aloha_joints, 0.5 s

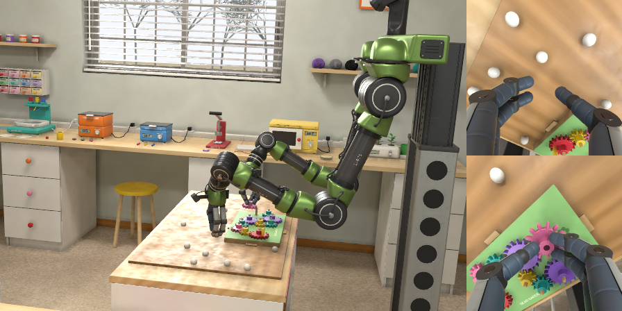R joints -1 3 116 32 -92 135, 502 -157 853, 1 1 -100, -58 -81 -1, 12, tips 0 -14 145, 12 15 146, -12 15 147. L joints 7 14 103 36 -96 125, 565 214 854, 0 -1 -100, 52 -85 0, 28, tips 0 23 145, 12 -22 147, -12 -22 147. Torso joints 573. Base. Camera 255 1837 1434, 16 -97 -20, -98 -17 4
[0.123, 0.242, 1.791, 0.636, -1.675, 2.180, 0.22, 0.000, 0.023, 0.145, 0.012, -0.022, 0.147, -0.012, -0.022, 0.147, -0.013, 0.057, 2.023, 0.550, -1.600, 2.358, 0.09, 0.000, -0.014, 0.145, 0.012, 0.015, 0.146, -0.012, 0.015, 0.147, 0.573, 0.000, 0.000, 0.000]

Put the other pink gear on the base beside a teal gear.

[0.278, 0.343, 1.535, 0.631, -1.558, 2.078, 0.22, 0.000, 0.022, 0.145, 0.012, -0.022, 0.147, -0.012, -0.022, 0.146, 0.040, -0.006, 2.098, 0.546, -1.624, 2.357, 0.00, 0.000, -0.010, 0.144, 0.012, 0.012, 0.145, -0.012, 0.008, 0.145, 0.573, 0.000, 0.000, 0.000]
